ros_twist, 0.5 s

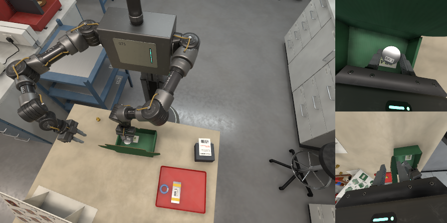R 554 -242 1118, 4 41 -91, -99 -9 -8, 30. L 478 -37 961, 34 2 -94, 3 -100 0, 49. Base. Camera 755 279 2036, -44 -8 -89, -19 98 0

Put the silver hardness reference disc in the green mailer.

right_twist: {linear: {x: 0.000, y: -0.001, z: 0.000}, angular: {x: 0.00, y: 0.00, z: 0.00}}
right_gripper: {position: 0.030}
left_twist: {linear: {x: 0.029, y: -0.013, z: -0.129}, angular: {x: 0.00, y: 0.00, z: 0.00}}
left_gripper: {position: 0.043}
cmd_vel: {linear: {x: 0.000, y: 0.000}, angular: {z: 0.000}}
